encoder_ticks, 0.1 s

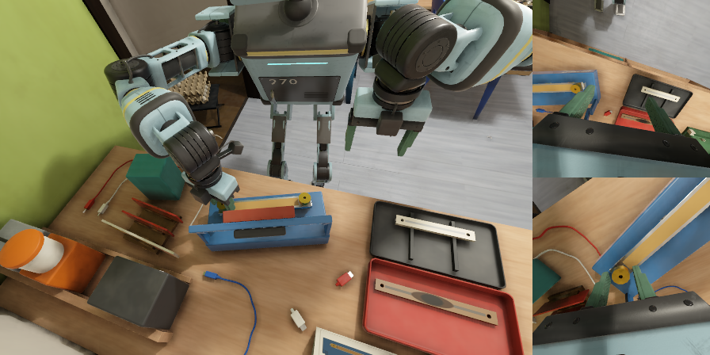R joints 135 27 -95 81 -79 92 -104, 585 -150 102, 1 0 -100, 38 93 0, 40. L joints 146 37 -87 97 -68 105 -122, 490 180 223, 0 0 -100, 9 100 0, 90. Torso joints 341. Camera 841 56 624, -54 -17 -82, -14 98 -11
3581,2360,965,2971,1151,3099,860,40,3708,2470,1062,3149,1274,3245,662,90,341

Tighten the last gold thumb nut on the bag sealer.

3565,2357,981,2967,1138,3112,565,40,3704,2472,1060,3152,1272,3242,662,90,343
